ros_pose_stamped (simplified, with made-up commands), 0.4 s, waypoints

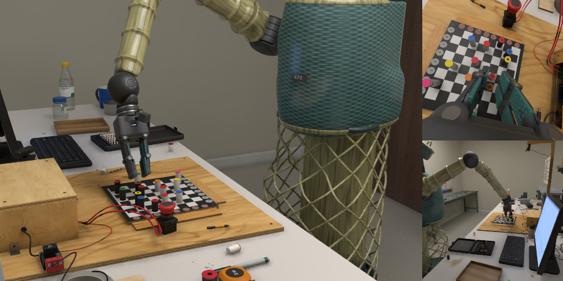R 876 -55 77, 19 46 -87, 92 -38 0, 24. Camera 1755 967 562, -72 -63 -29, -66 75 1
pose: {position: {x: 0.8761, y: -0.0554, z: 0.0774}, orientation: {x: -0.804, y: -0.537, z: -0.214, w: 0.142}}
gripper: {position: 0.0242}

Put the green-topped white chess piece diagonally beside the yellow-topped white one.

pose: {position: {x: 0.8412, y: -0.0966, z: 0.0862}, orientation: {x: -0.775, y: -0.578, z: -0.207, w: 0.152}}
gripper: {position: 0.0250}
